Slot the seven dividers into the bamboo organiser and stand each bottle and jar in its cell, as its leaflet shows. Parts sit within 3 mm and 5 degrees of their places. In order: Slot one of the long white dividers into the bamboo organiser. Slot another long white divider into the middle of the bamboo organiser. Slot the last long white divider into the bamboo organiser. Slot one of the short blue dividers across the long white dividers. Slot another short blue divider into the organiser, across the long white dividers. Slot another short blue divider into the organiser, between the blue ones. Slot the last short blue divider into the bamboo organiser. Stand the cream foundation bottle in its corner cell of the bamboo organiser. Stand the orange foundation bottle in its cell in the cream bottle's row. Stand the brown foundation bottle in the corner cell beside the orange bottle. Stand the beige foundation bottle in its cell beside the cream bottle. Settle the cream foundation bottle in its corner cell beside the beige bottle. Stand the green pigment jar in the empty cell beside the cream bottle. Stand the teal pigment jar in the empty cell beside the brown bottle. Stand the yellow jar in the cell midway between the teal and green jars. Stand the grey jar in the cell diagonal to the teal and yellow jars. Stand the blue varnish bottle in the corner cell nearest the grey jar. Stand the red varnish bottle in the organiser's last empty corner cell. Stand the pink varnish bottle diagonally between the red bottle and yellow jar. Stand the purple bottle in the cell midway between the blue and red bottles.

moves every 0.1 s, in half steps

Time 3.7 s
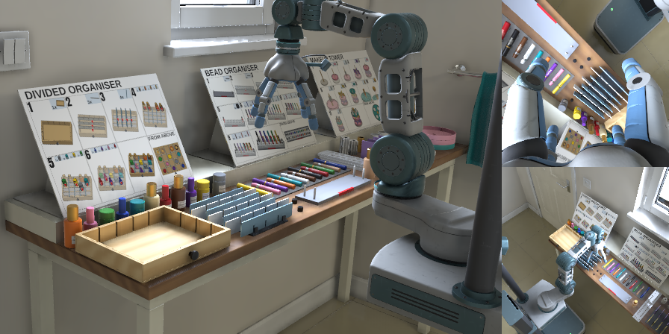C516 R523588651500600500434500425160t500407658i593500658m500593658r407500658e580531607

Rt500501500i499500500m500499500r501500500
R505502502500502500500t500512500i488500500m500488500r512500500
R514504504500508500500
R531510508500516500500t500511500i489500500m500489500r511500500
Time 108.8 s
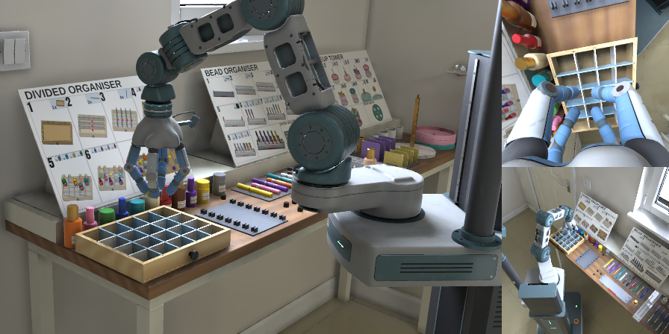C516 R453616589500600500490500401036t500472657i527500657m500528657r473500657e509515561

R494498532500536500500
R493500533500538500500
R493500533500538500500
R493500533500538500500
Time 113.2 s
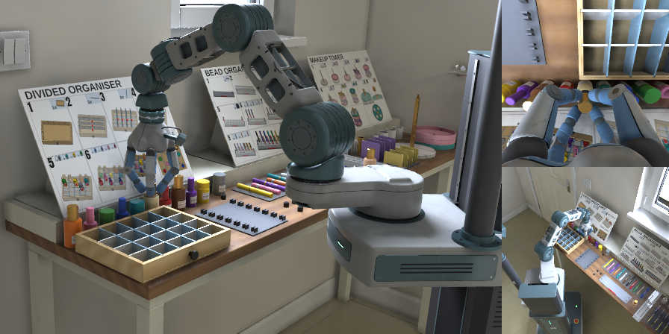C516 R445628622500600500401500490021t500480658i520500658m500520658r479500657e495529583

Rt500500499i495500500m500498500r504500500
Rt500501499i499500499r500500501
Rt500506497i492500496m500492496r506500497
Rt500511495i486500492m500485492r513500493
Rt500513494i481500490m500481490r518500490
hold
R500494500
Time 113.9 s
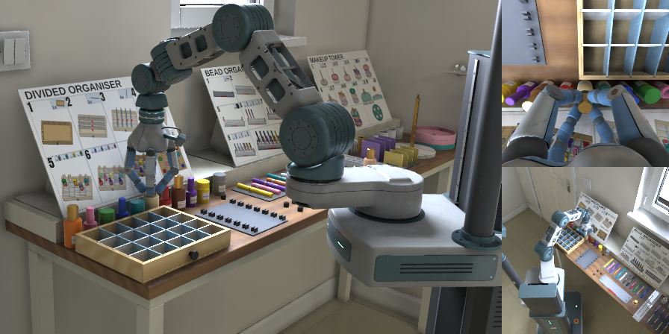C516 R445628622500600500401500490018t500481657i518500657m500519657r481500657e495529583

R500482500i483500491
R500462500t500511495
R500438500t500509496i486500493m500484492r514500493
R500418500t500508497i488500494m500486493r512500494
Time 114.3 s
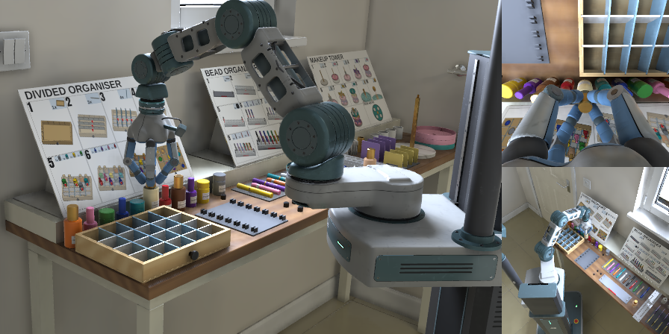C516 R445620622500600500401500490018t500482656i518500657m500519657r481500657e497526582

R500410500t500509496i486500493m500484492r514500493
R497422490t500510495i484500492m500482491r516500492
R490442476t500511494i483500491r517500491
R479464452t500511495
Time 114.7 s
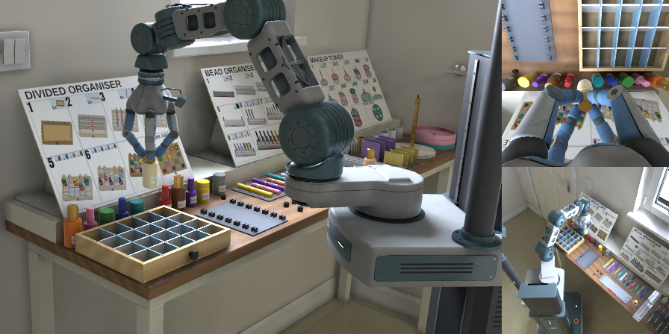C516 R444604620500600500401500490018t500482657i518500657m500519657r481500657e501521578

R468484426
R462496411e488504452
R460500403
R460500403
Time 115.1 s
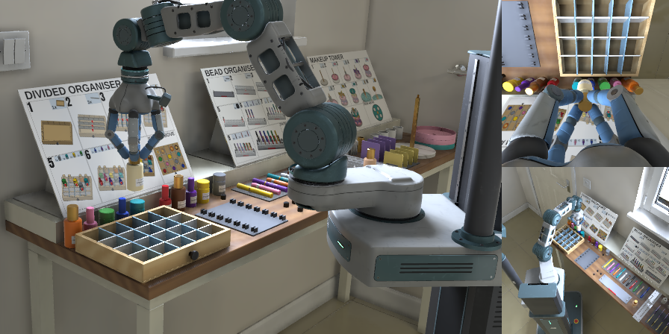C516 R437602602500600500401500490018t500482657i518500657m500519657r481500657e499521569

R460500403
R461500405
R461500410
R465500421
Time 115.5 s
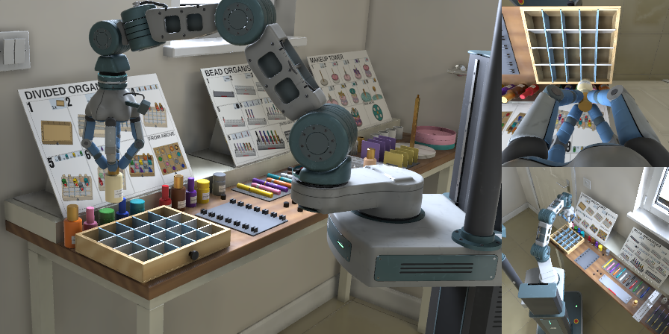C516 R429602581500600501401500490018t500482657i518500657m500519657r481500657e496523560

R473500435
R481498451
R489498470
R494500485
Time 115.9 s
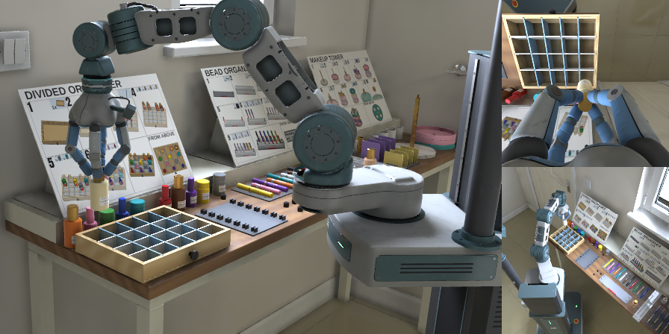C516 R425602570500600500401500490018t500482657i518500657m500519657r481500657e494524555

R497500495
hold
hold
hold
hold
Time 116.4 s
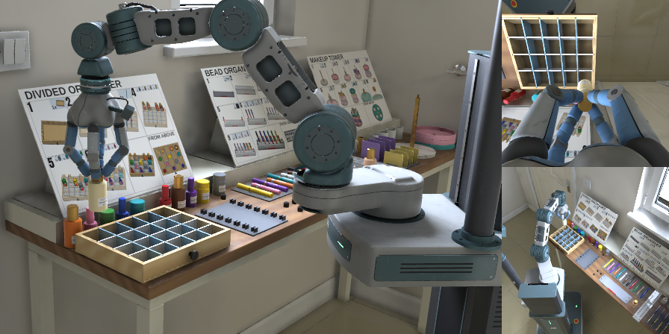C516 R424602570500600500401500490018t500482657i518500657m500519657r481500657e494524555

R501510502
R501526502
R498548501
R498562501
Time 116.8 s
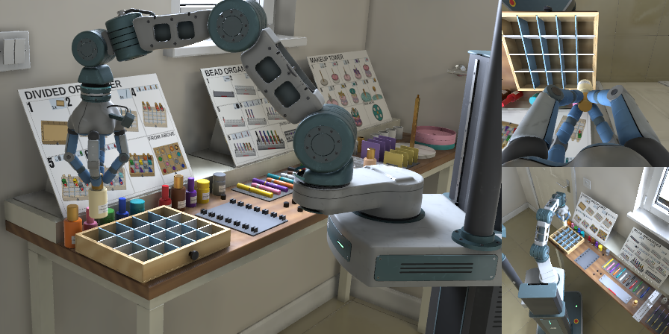C516 R424608570500600500401500490018t500482657i518500657m500519657r481500657e493526555

R501566502m499481490
R501560502
R500554500
R500546500
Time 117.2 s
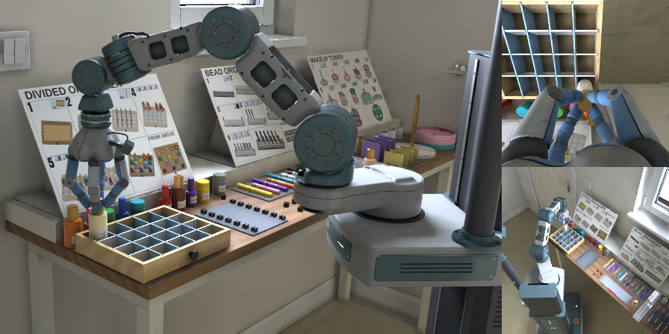C516 R424621570500600500401500490018t500482657i518500657m500519657r481500657e490529556

R500532500e492514497
R500520500e495512496
hold
hold
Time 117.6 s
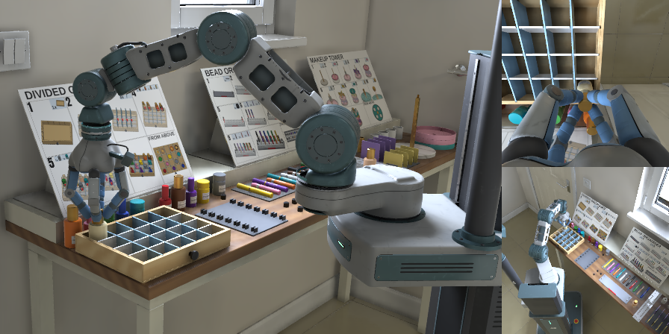C516 R424625570500600500401500490018t500482657i518500657m500519657r481500656e488531556

R500506500
hold
Rt500508497i488500494m499486493r513500494
Rt500503499i496500498m500495498r504500498
Rt500499500i501500500m500501500r499500500
Rt500497500i503500500m500503500r497500500
Rt500496500i504500500m500504500r496500500
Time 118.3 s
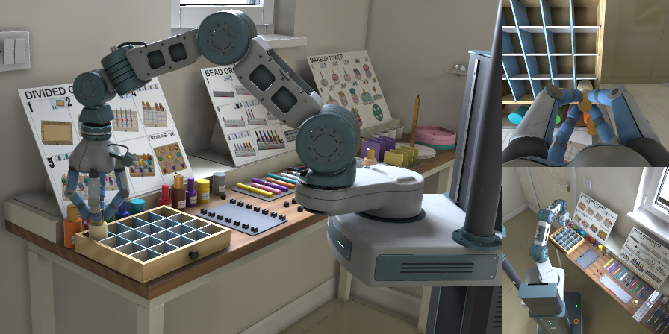C516 R424626570500600500401500490022t500480657i520500657m500520657r479500657e489531556

hold
hold
Rt500498500i503500500m500502500
R500498500t500498500m500502500
R500488500
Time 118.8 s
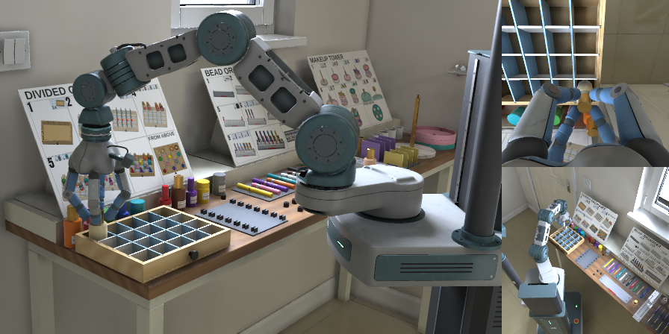C516 R424626570500600500401500490029t500476657i524500657m500524657r476500657e488531556

R500474500r499500500
R496454502
R489444508
R468456521
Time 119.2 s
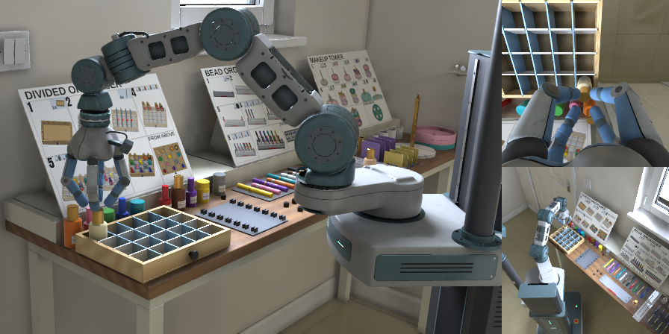C516 R423618571500600500401500490031t500475657i525500657m500525657r475500657e490529556

R448476534
R441496538
R448508534
R467514522
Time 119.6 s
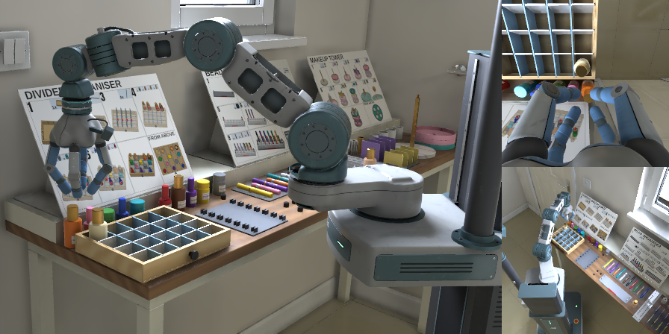C516 R412615578501600500401501490031t500475657i525500657m500525657r475500657e481537563

R481516512
hold
hold
hold
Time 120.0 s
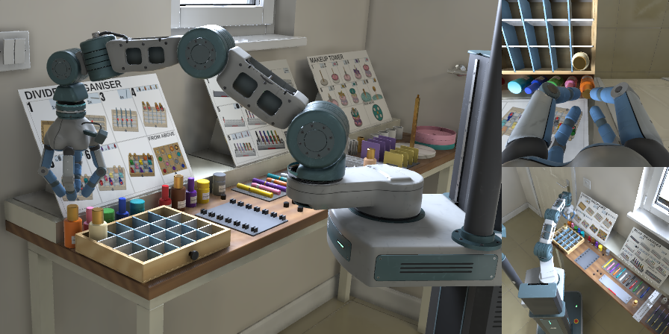C516 R410617579500600500401500490031t500475657i525500657m500525657r475500657e479539564

hold
hold
R497510495t500497500i503500500m500503500r497500500
R495522491
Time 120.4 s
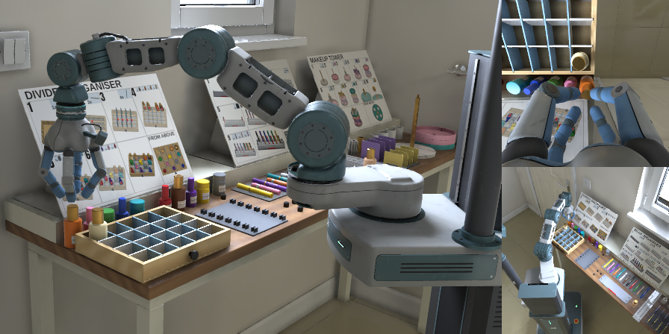C516 R409619579500600500401500490033t500474657i526500657m500526657r474500657e479539564

R496538493
R501546497
R500538500
R500524500
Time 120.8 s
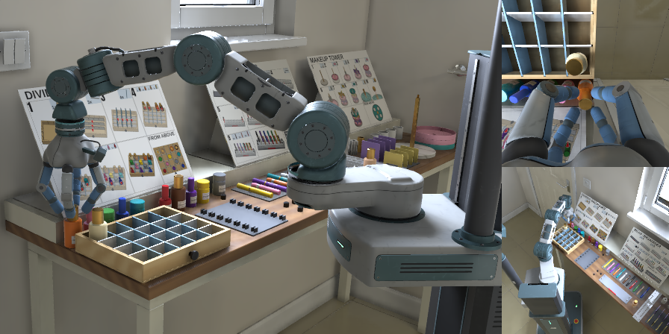C516 R409627578500600500401500490037t500472657i527500657m500528657r472500657e477542564

R500512500
hold
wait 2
Rt500504500i496500500m500495500r504500500
hold
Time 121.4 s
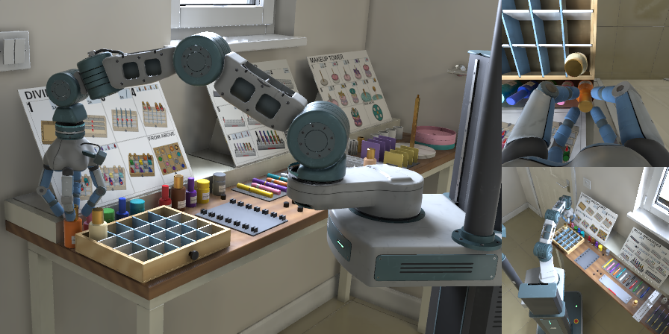C516 R409628578500600500401500490033t500474657i526500657m500526657r473500657e477543564

Rt500504500m500495500
Rt500504500i496500500m500495500r504500500
Rt500504500i496500500m500495500
Rt500504500i496500500m500495500r504500500
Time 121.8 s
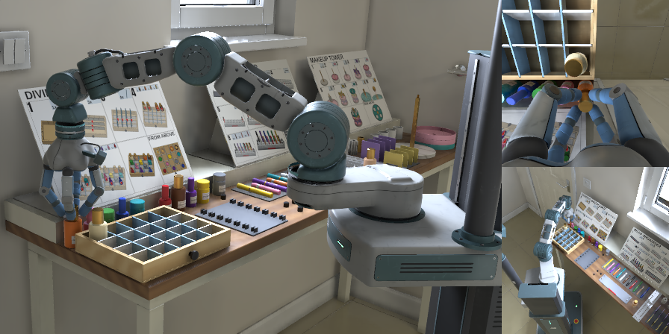C516 R409628578500600500401500490022t500479657i521500657m500520658r478500657e477543564

Rt500505500i496500500m500495500r504500500
Rt500499500i501500500m500500499
R500494500t500499500i501500500r504500501
R500484500t500504499i496500499m500494498r502500499
R500462500t500509496i488500495m500487495r509500495
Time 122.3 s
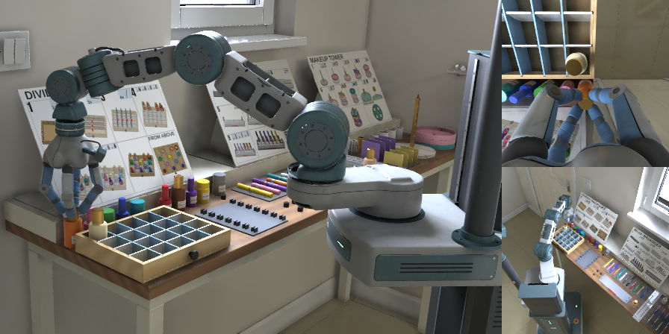C516 R409625578500600500401500490021t500480658i522500658m500519657r481500658e477542564

R500438500t500513494i481500491m500481491r515500491
R500420500t500513493i480500490m500480490r516500491
R501414502i481500490
R510422506t500512494
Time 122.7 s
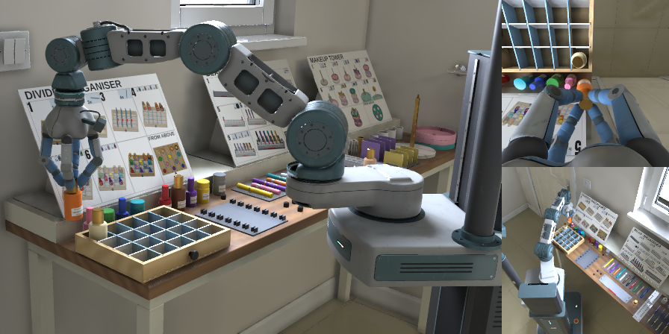C516 R409609578500600500401500490018t500481657i520500657m500518657r483500656e480537564

R524442512e521476498
R546466523r514500493
R570486533
R586494543
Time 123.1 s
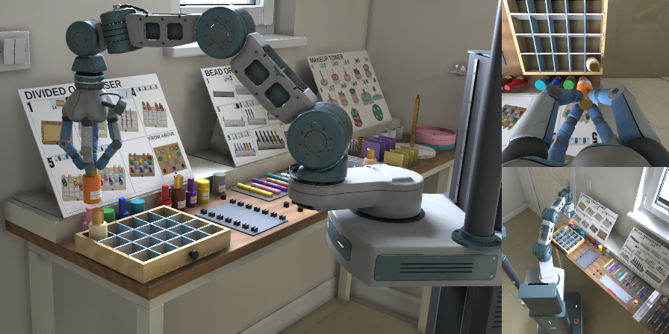C516 R421603584499600500401499490018t500481657i520500657m500518657r483500656e488529564

R592498546
R590500545
R586504543
R576506537
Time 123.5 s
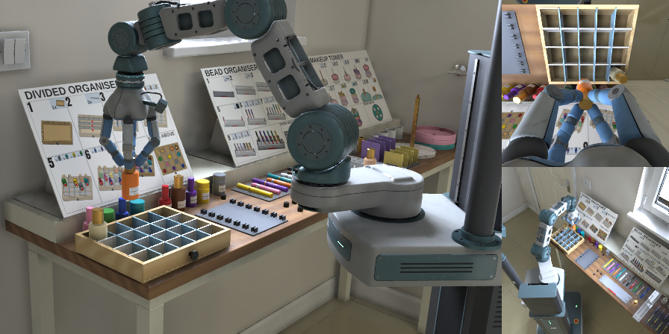C516 R439603594499600500401499490018t500481657i520500657m500518657r483500656e501520564

R562510531
R543512522
R524514512
R510510506
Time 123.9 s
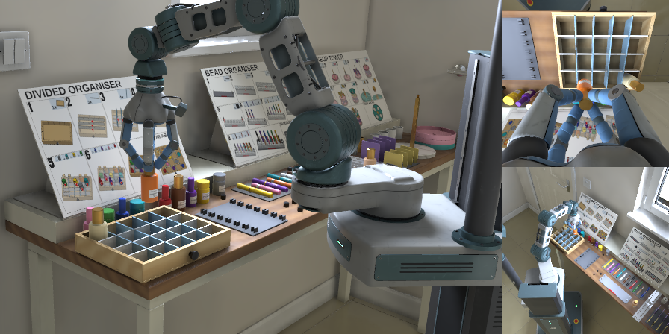C516 R447606598500600500401500490018t500481657i520500657m500518657r483500656e507517564

hold
R501500502i481500490m500480489r513500494
hold
hold
hold
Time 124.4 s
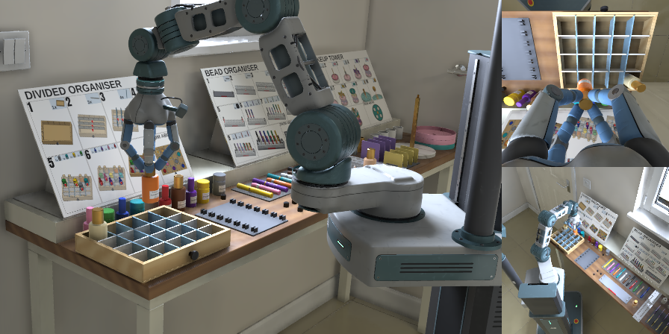C516 R447606598500600500401500490018t500481657i520500657m500518657r483500656e507517564

R500508500
R499520498
R497538499
R497552499
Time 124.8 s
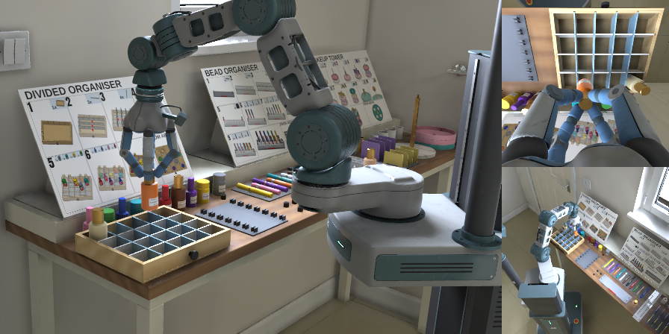C516 R447612598500600500401500490018t500481657i520500657m500518657r483500656e505518565

R499556498
R499552498
R500546500
R500538500
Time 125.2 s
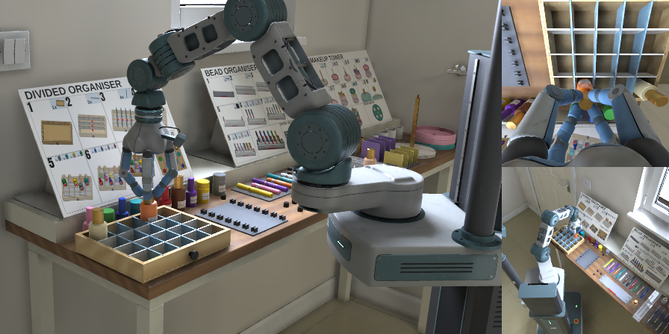C516 R447623598500600500401500490018t500481657i520500657m500518657r483500656e501521567

R502528499e491514500
R502518499
Rr512500494
hold
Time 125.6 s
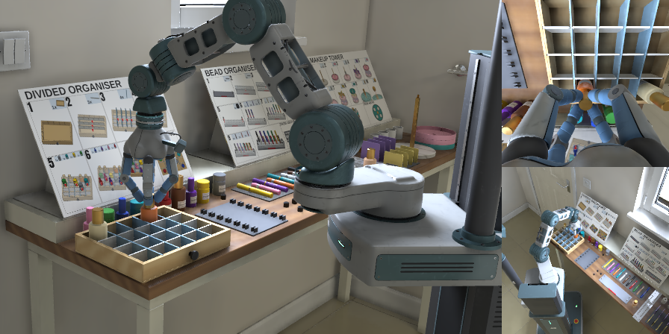C516 R447625598500600500400500490018t500481657i520500657m500518657r482500656e500523567

hold
hold
R499500498
R499490498
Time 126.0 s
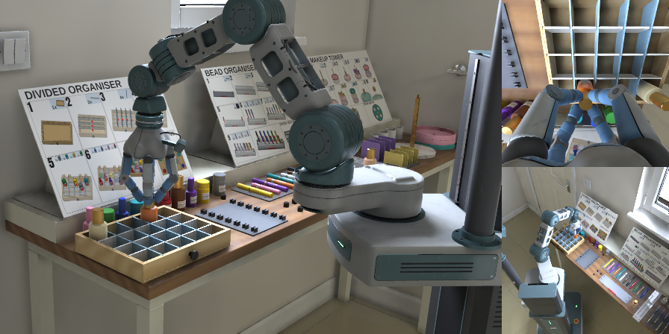C516 R447625598500600500401500490018t500481657i520500657m500518657r482500656e500523567

R499470498m499479488
R500450500
R500446500
R500454500
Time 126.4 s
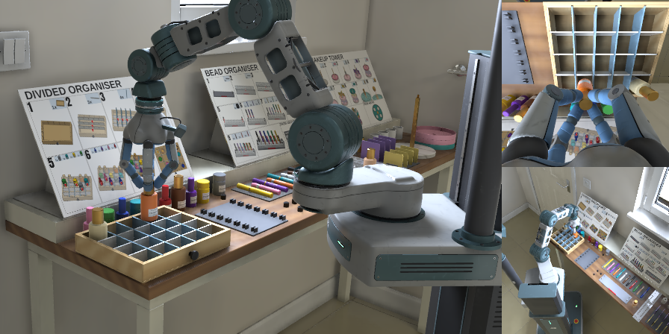C516 R447616598500600500401500490018t500481657i520500657m500518657r482500656e503520565

R500468500
R500480500
Ri481500490m499479489r511500495
hold
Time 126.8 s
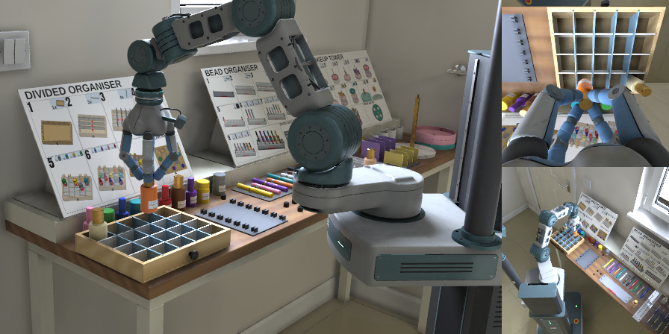C516 R447612598500600500401500490018t500481657i520500657m500518657r482500656e505519565

hold
Rm499479488
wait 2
R499508503
R499518503
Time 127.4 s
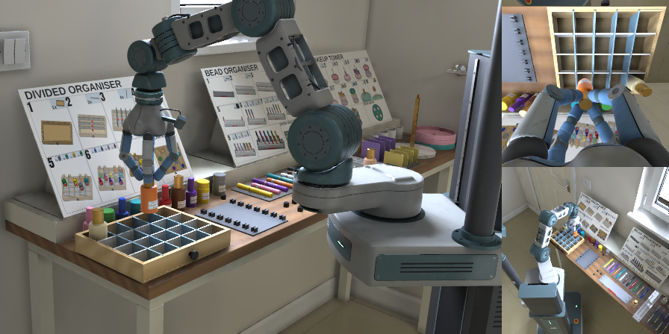C516 R447613598500600500401500490018t500481657i520500657m500518657r482500657e504519565

R498534501m499479488
R500542500m499479488
R500544500m499478488
R500538500m499478488
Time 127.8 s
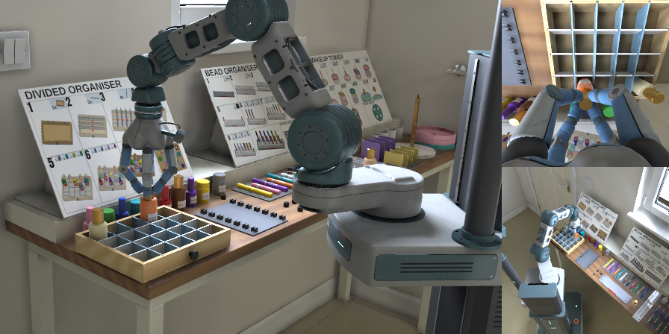C516 R446621598500600500401500490018t500481657i520500657m500518657r482500657e502521567

R500528500m499478488
R500518500m499478488
Rm499478487
Rm498478487
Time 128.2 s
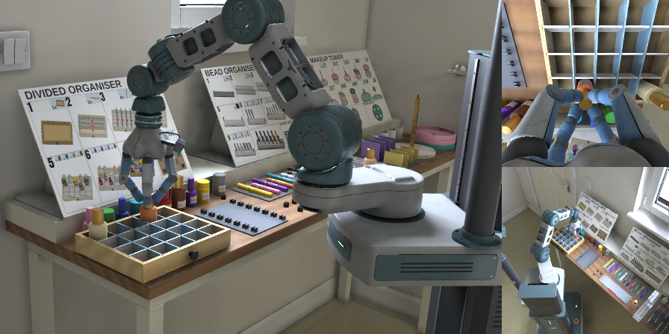C516 R446625598500600500401500490018t500481657i520500657m500517657r482500657e500523567

Rm498478487
Rm498478488
Rt500509496i485500493m499483491r508500497
Rt500503499i495500498m500494497r503500499
Rt500499500i501500500m500501500r499500500
Rt500497500i503500500m500503500r497500500
Rt500496500i504500500m500504500r495500500
hold
Ri502500500
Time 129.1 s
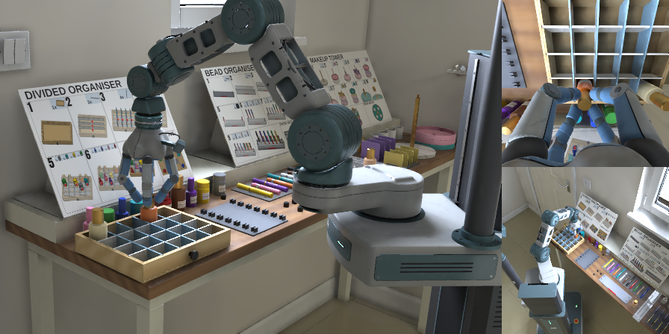C516 R446625598500600500401500490028t500476657i525500657m500522657r477500657e500523567

Rm500503500
Rt500499500r499500500
R500490500r498500500
R501476502m500502500
R502458504
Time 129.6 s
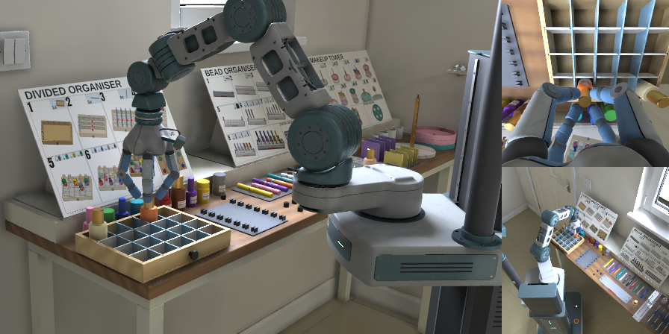C516 R447622598500600500401500490031t500475657i525500657m500525657r475500657e501522567

R503446510
R510454527
R517472550
R523488574
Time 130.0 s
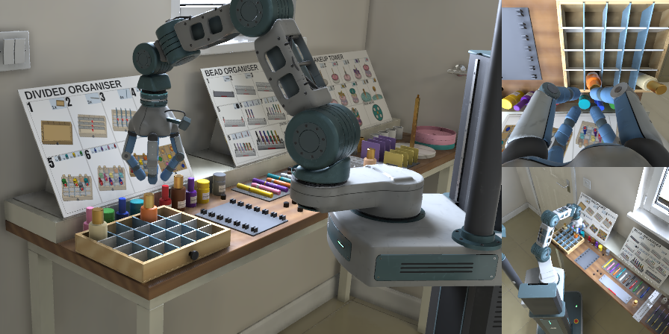C516 R449614606500600500401500490032t500475657i525500657m500525657r475500657e504519568

R529496589
R533500596
R533502596e498516556
R531506592
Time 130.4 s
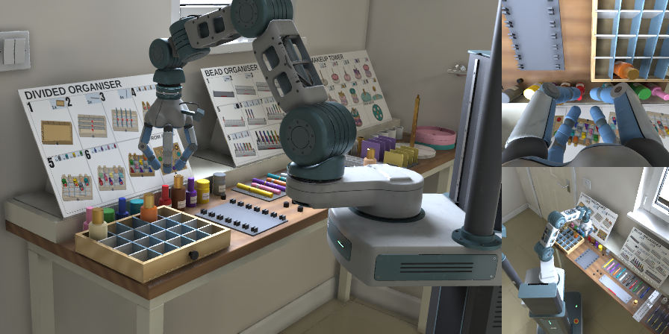C516 R455614626500600500401500490032t500475657i525500657m500525657r475500657e504521580

R529508584500500500500
R524512571
R516516552
R509518529
